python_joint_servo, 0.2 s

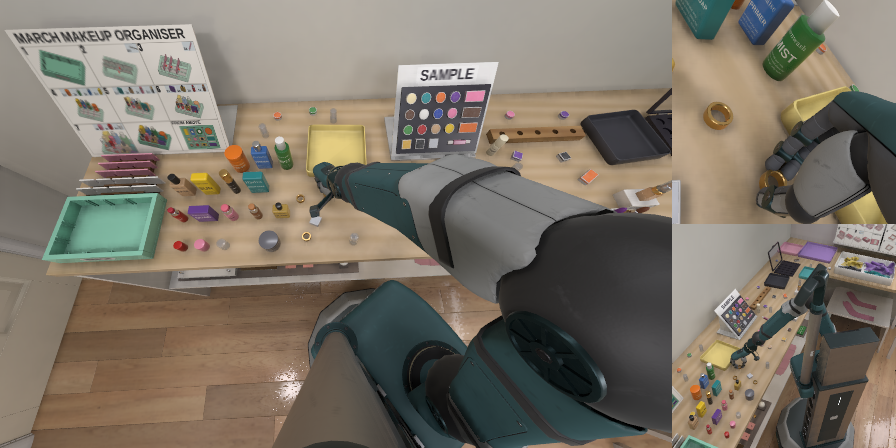R joints -77 17 125 1 0, 155 490 17, 0 1 -100, 22 98 1, 16, tips 14 29 125, 22 58 126, 4 61 125. Torso joints 480. Base. Head 52 69. Camera -25 217 605, 23 28 -93, 78 -62 0
arm.servo_j([-1.348, 0.291, 2.174, 0.023, -0.001])
arm.gripper.move(0.016)
arm.move_thumb(0.014, 0.029, 0.125)
arm.move_index(0.022, 0.058, 0.126)
arm.move_middle(0.004, 0.061, 0.125)
torso.move(0.480)
base.move(0.000, 0.000, 0.000)
head.move(0.900, 1.200)

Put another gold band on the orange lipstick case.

arm.servo_j([-1.347, 0.262, 2.172, 0.055, -0.003])
arm.gripper.move(0.001)
arm.move_thumb(0.017, 0.045, 0.121)
arm.move_index(0.020, 0.049, 0.123)
arm.move_middle(0.005, 0.057, 0.123)
